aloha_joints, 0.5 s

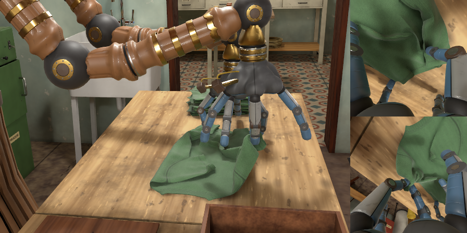R joints 4 28 -4 82 1 -108 -85, 746 -252 108, 5 -1 -100, 8 100 -1, 0, tips 0 -11 179, 116 0 177, 1 9 179, -116 0 177. L joints -19 30 -1 67 4 -97 8, 715 0 20, -2 -5 -100, -98 22 1, 129, tips 0 74 179, 146 0 158, 0 -75 178, -144 0 160. Torso joints 484. Camera 610 -1205 500, -5 94 -34, 100 4 -3
[-0.326, 0.528, -0.025, 1.162, 0.068, -1.691, 0.134, 0.66, 0.000, 0.074, 0.179, 0.146, 0.000, 0.158, 0.000, -0.075, 0.178, -0.144, 0.000, 0.160, 0.062, 0.492, -0.074, 1.439, 0.025, -1.880, -1.476, 0.00, 0.000, -0.011, 0.179, 0.116, 0.000, 0.177, 0.001, 0.009, 0.179, -0.116, 0.000, 0.177, 0.484]

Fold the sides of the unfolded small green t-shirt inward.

[-0.326, 0.545, -0.025, 1.127, 0.065, -1.681, 0.140, 0.93, 0.000, 0.100, 0.177, 0.146, 0.000, 0.157, -0.001, -0.103, 0.177, -0.146, 0.000, 0.157, 0.061, 0.511, -0.075, 1.384, 0.026, -1.839, -1.475, 0.00, 0.000, 0.017, 0.161, 0.117, 0.000, 0.176, 0.000, -0.029, 0.149, -0.116, 0.000, 0.177, 0.484]
